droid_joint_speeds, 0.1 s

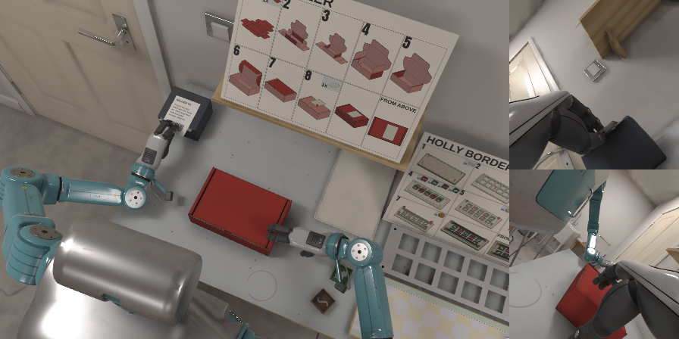R joints 23 51 -29 107 110 -67 -72, 364 -169 948, -2 42 -91, -4 91 42, 90, tips 15 -5 125, 21 99 126, 4 99 126. L joints 38 50 -84 100 -69 -73 125, 527 257 941, 90 5 -43, -43 -3 -90, 0, tips 15 -41 124, 22 -52 125, 4 -53 125. Torso joints 360. Base. Camera 9 -245 2281, 35 17 -92, 44 -90 0

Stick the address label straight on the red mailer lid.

[0.00, 0.00, 0.00, 0.00, 0.00, 0.00, 0.00, 0.07, 0.000, 0.000, 0.000, 0.000, 0.000, 0.000, 0.000, 0.000, 0.000, 0.03, 0.03, 0.03, 0.07, 0.05, 0.03, -0.07, 1.00, 0.000, 0.000, 0.000, 0.000, 0.000, 0.000, 0.000, 0.000, 0.000, 0.000, 0.000, 0.000, 0.00]
